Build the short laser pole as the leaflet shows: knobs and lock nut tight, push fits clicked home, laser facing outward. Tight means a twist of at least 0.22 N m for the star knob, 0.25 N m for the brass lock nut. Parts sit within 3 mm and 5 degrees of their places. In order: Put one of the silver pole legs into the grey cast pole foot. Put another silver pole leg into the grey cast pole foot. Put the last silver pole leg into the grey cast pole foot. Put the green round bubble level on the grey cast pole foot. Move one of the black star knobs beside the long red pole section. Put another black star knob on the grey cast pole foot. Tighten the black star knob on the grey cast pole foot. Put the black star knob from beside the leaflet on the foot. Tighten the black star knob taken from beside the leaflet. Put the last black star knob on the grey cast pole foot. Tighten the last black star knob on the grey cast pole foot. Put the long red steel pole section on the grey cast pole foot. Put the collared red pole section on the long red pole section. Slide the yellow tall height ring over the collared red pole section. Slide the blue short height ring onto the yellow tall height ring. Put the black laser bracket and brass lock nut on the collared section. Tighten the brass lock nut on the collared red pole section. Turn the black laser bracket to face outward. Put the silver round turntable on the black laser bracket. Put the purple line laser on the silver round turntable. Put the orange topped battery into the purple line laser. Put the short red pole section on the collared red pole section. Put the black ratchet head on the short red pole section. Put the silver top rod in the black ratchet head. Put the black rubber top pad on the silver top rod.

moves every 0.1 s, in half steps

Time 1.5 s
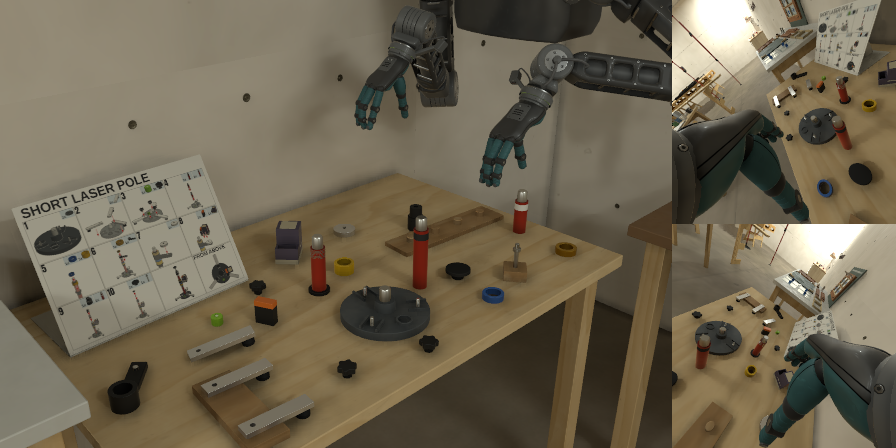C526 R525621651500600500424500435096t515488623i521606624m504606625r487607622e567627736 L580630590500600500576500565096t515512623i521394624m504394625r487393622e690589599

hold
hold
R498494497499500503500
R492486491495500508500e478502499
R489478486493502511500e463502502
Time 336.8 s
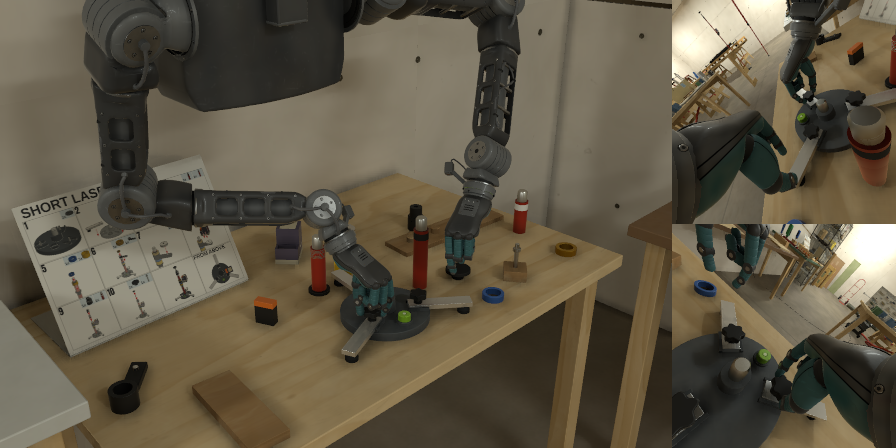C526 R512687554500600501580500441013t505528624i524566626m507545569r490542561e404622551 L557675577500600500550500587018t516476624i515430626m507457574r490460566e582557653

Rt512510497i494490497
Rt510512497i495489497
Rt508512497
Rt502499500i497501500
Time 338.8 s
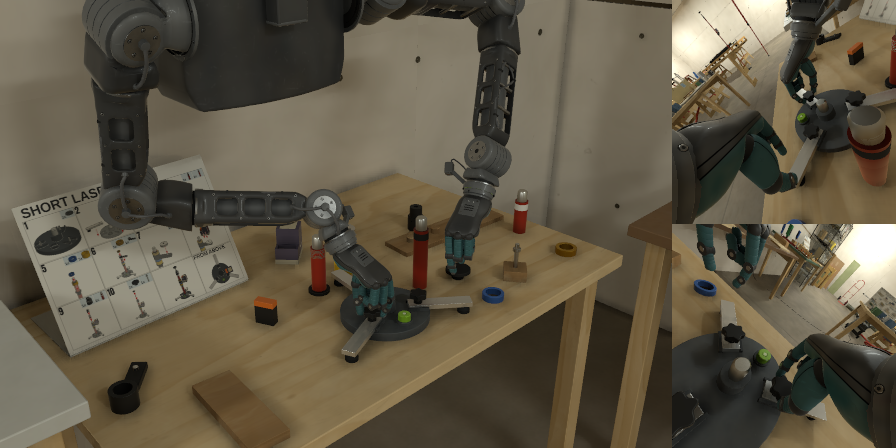C526 R512687554500600500580500441014t507526624i523566626m507545569r490542561e404622551 L557675577500600500550500587018t516476624i515430626m507457574r490460566e582557653

Rt510512497i494489497
Rt508513497i496489497
Rt503501499i497500499
Rt501498499i499503499
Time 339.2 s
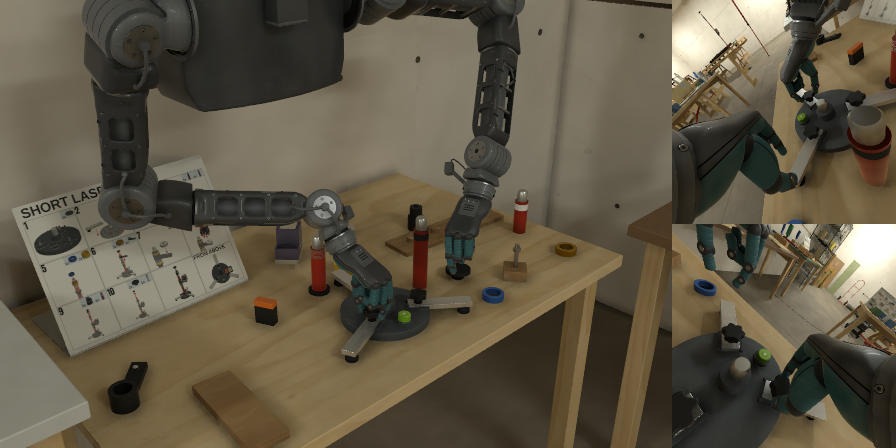C526 R512687554500600500580500441017t515525625i515568626m507545569r490542561e404622551 L557675577500600500550500587018t516476624i515430626m507457574r490460566e582557653

Rt500496499i500504500
Rt497498500i504503500
R500500500t490501500i510499500
Rt484505500i514495500
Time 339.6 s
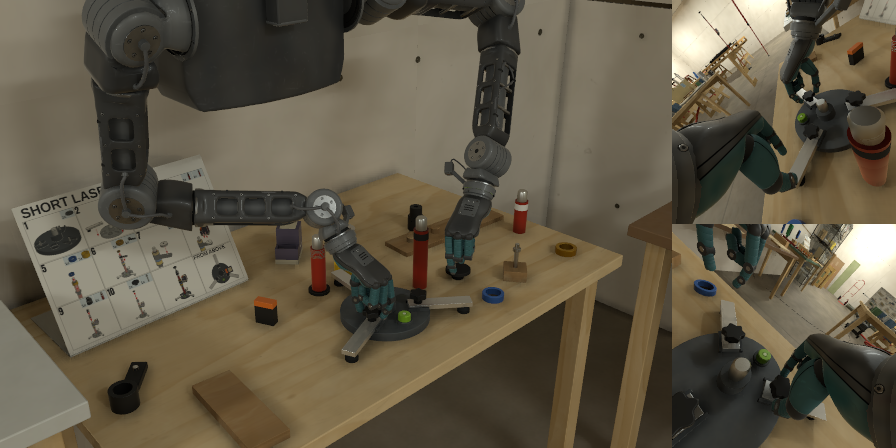C526 R512687554500600500580500441021t511522624i520571626m507545569r490542561e404622551 L557675577500600500550500587018t516476624i515430626m507457574r490460566e582557653

Rt485508500i514492500
Rt492509500i507492500
Rt502510500i500490499
Rt508512499i494488497
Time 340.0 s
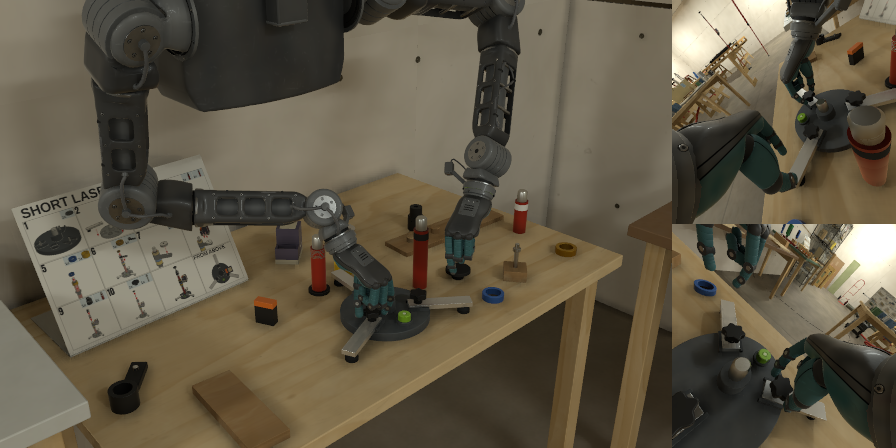C526 R512687554500600500580500441008t497530624i533563626m507545569r490542561e404622551 L557675577500600500550500587018t516476624i515430626m507457574r490460566e582557653

Rt510512499i493488497
Rt511508500i493490498
Ri493491497
Rt512508499i492491497
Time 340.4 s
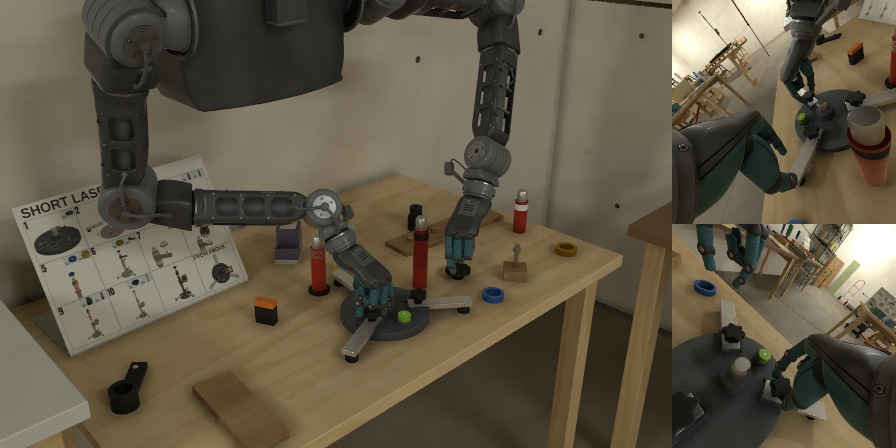C526 R512687554500600500580500441009t500530625i530563627m507545569r490542561e404622551 L557675577500600500550500587018t516476624i515430626m507457574r490460566e582557653

Rt512509498i492491496
Rt513509497i492490496
Rt512510497i492490496
Rt511511497i493489497
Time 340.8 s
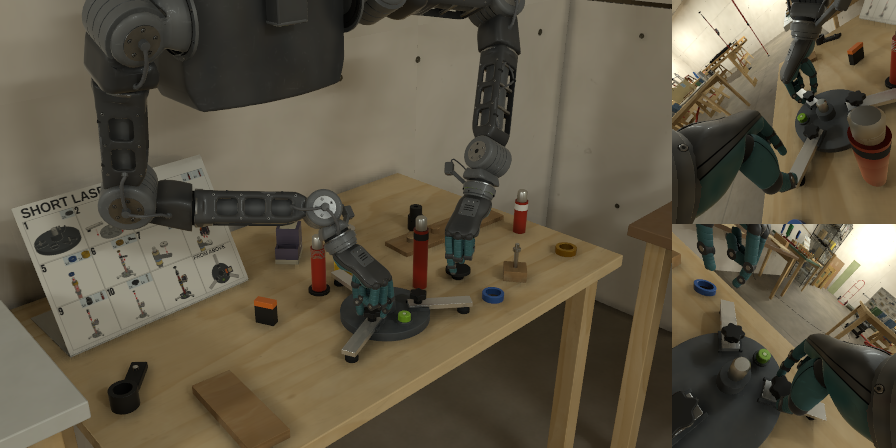C526 R512687554500600500580500441015t508526625i521567626m507545569r490542561e404622551 L557675577500600500550500587018t516476624i515430626m507457574r490460566e582557653

Rt509512497i495488497
Rt507513497i498488497
Rt502499499i499501499
Rt501496499i500504499
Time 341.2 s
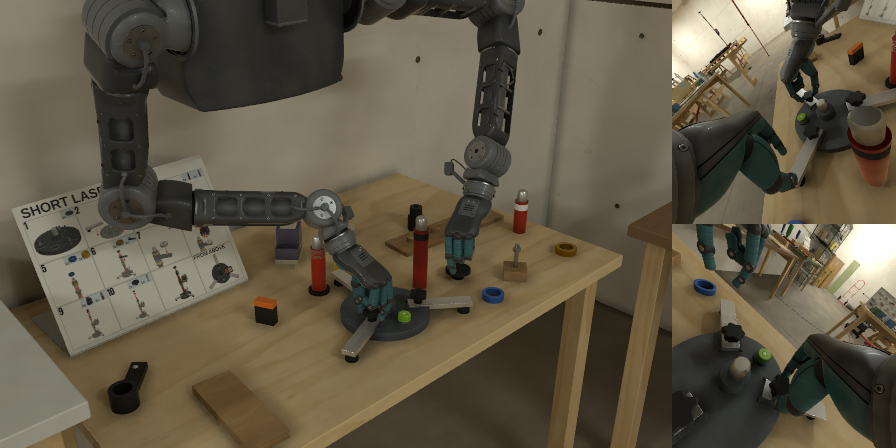C526 R512687554500600500580500441017t515525625i515569626m507545569r490542561e404622551 L557675577500600500550500587018t516476624i515430626m507457574r490460566e582557653

Rt498496500i501503500
Rt492499500i507501500
Rt485504500i513497500
Rt484508500i516493500
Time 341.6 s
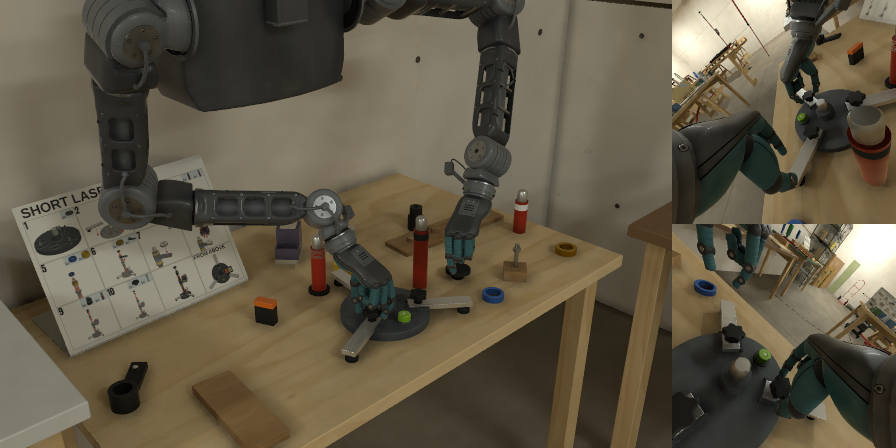C526 R512687554500600500580500441020t506522624i523571626m507545569r490542561e404622551 L557675577500600500550500587018t516476624i515430626m507457574r490460566e582557653

Rt489509500i510492500
Rt498509499i502491499
Rt506511499i495489498
Rt510512499i493487497
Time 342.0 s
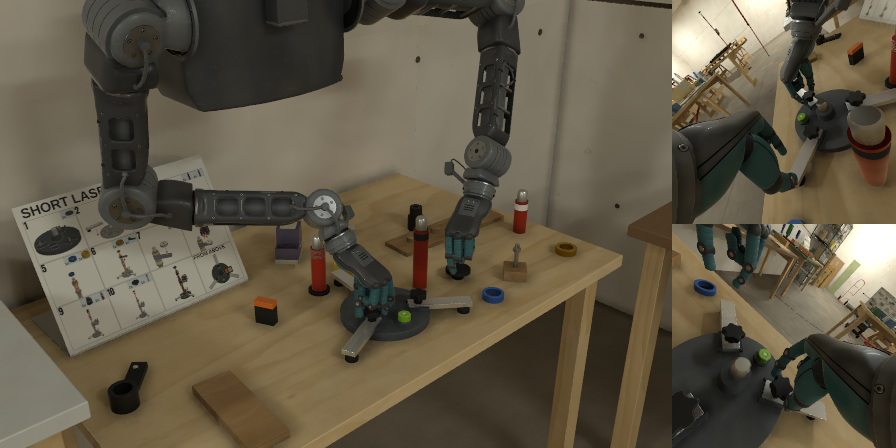C526 R512687554500600500580500441008t497531624i532563626m507545569r490542561e404622551 L557675577500600500550500587018t516476624i515430626m507457574r490460566e582557653

Rt511508500i494489498
Rt511508500i493490497
Rt512508499
Rt512509498i492490496
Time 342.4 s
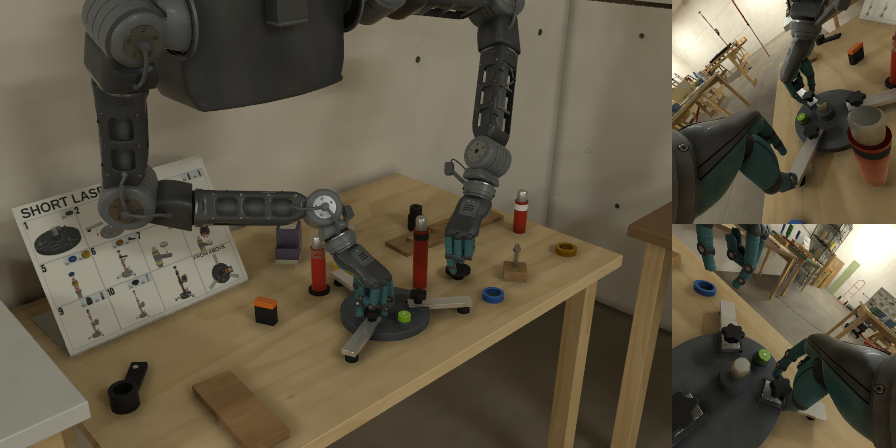C526 R512687554500600500580500441010t500529625i529564626m507545569r490542561e404622551 L557675577500600500550500587018t516476624i515430626m507457574r490460566e582557653

Rt513509498i492490496
Rt513510497i492490496
Rt512511497i493489496
Rt511512497i494488497
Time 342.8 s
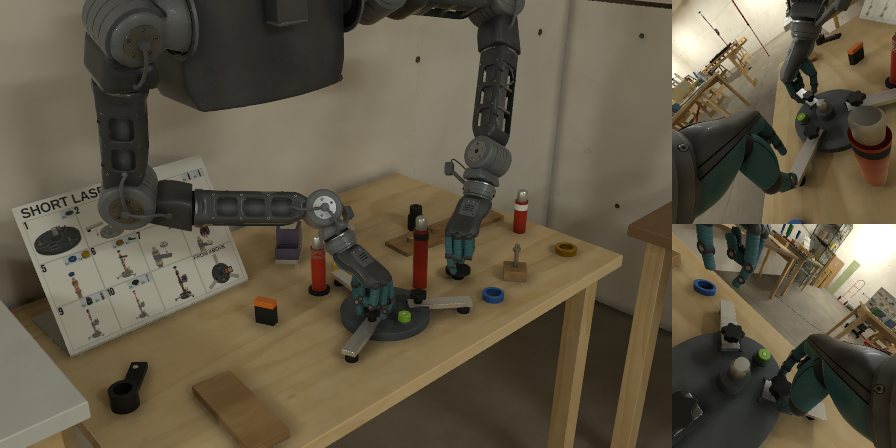C526 R512687554500600500580500441016t509526624i520568626m507545569r490542561e404622551 L557675577500600500550500587018t516476624i515430626m507457574r490460566e582557653

hold
Rt503500500i497500500
Rt501497499i499503499
Rt500496499
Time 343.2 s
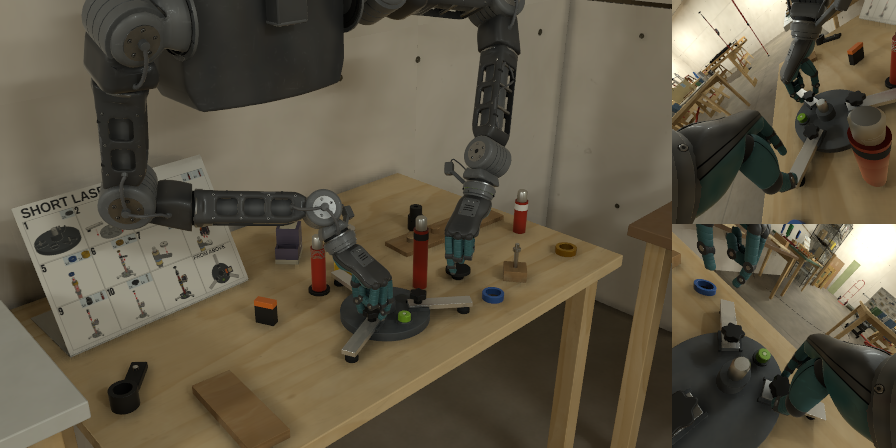C526 R512687554500600500580500441019t514523625i515570626m507545569r490542561e404622551 L557675577500600500550500587018t516476624i515430626m507457574r490460566e582557653

Rt496498500i505501500
Rt489502500i512498500
Rt484506500i515494500
Rt486509500i513492500
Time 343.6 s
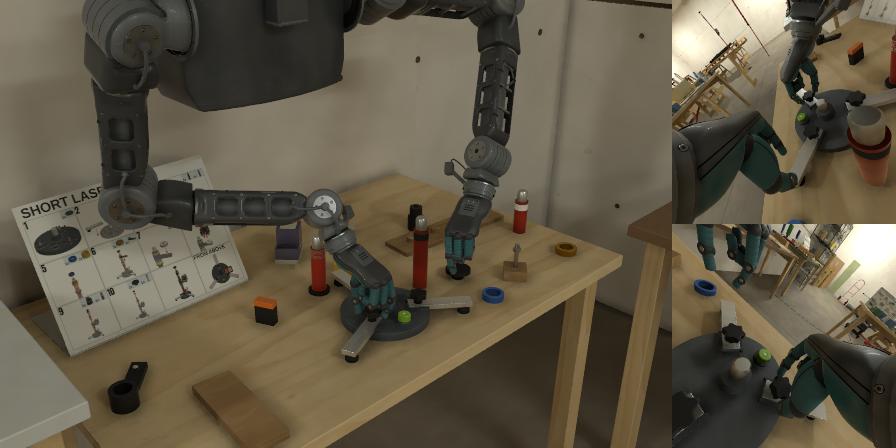C526 R512687554500600500580500441018t503524624i527569626m507545569r490542561e404622551 L557675577500600500550500587018t516476624i515430626m507457574r490460566e582557653

Rt494509500i505492500
Rt503511500i498490499
Rt509512499i493488497
Rt511509499
